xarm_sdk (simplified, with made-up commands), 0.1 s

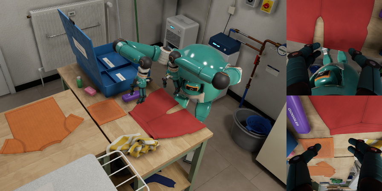R 499 -245 929, 21 -14 -97, 50 86 -1, 70, tips 0 -43 146, 12 44 146, -12 44 146. L 312 -92 922, 0 0 -100, -34 -94 0, 72, tips 0 46 146, 12 -43 147, -12 -43 147. Base. Camera 1546 273 1925, -70 -31 -64, -44 90 4
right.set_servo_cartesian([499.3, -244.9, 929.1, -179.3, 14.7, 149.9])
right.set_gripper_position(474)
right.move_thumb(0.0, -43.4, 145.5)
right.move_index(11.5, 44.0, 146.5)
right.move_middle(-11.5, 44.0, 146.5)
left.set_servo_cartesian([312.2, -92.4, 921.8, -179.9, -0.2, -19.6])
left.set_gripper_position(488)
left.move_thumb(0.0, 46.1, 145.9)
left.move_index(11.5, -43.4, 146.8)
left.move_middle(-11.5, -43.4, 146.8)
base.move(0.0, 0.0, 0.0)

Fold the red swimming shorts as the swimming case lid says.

right.set_servo_cartesian([503.0, -245.2, 914.9, -179.7, 10.1, 150.8])
right.set_gripper_position(404)
right.move_thumb(0.0, -37.4, 145.5)
right.move_index(11.5, 38.5, 146.5)
right.move_middle(-11.5, 38.5, 146.5)
left.set_servo_cartesian([287.7, -120.0, 909.8, -180.1, 0.2, -22.1])
left.set_gripper_position(342)
left.move_thumb(0.0, 30.1, 143.9)
left.move_index(11.5, -31.4, 145.8)
left.move_middle(-11.5, -31.4, 145.8)
base.move(0.0, 0.1, 0.0)
